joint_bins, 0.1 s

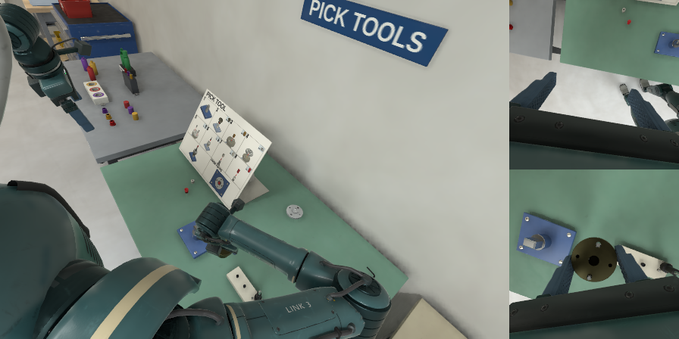R joints 67 51 -93 130 -131 81 80, 370 -168 98, 29 1 -96, 4 -100 0, 62. L joints 117 63 -88 122 98 -97 -155, 404 254 380, 30 2 -95, -54 -82 -19, 110. Torso joints 496. Base. Camera 29 -320 747, 71 20 -68, 37 -92 11

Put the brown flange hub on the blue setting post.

129 110 129 125 130 140 143 121 128 128 128 128 128 128 128 255 128 128 128 128
